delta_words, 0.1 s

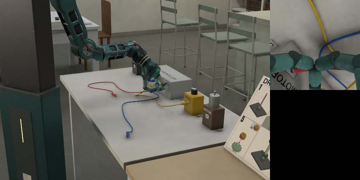R 108 643 1796, 31 94 14, -74 15 66, 5, tips 0 -11 137, 8 5 136, -10 6 137. Base. Camera 1538, 0 34 94, 100 0 0

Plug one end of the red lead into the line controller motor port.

R right 1 down 1 away 2 tipaway 0 close 2t500501499i500500500m501499499 B500500500
